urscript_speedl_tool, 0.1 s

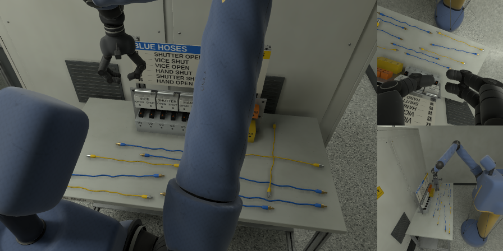R -226 600 835, 1 100 -1, -99 1 -13, 22, tips 0 -23 158, 15 22 160, -15 22 160. Base. Camera 1073, 0 71 71, 100 0 0

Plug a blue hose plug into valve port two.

speedl(in_tool([-0.017, -0.007, 0.287, -0.02, 0.05, -0.98]), a=5)
rq_move(218)
set_thumb([0.000, 0.000, 0.000])
set_index([0.000, 0.000, 0.000])
set_middle([0.000, 0.000, 0.000])
set_base([0.000, 0.000, 0.00])
